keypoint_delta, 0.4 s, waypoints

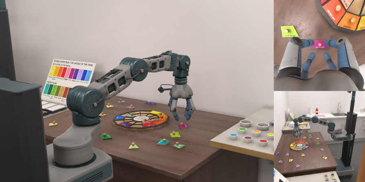R 188 597 1842, 0 100 0, 68 0 73, 50, tips 0 -35 158, 35 0 158, 0 35 157, -34 0 158. Base. Camera 1508, -1 25 97, 100 5 0

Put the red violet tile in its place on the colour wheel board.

R500519501496500495501500503t500500500i500500500m500500500r500500500 B500500500
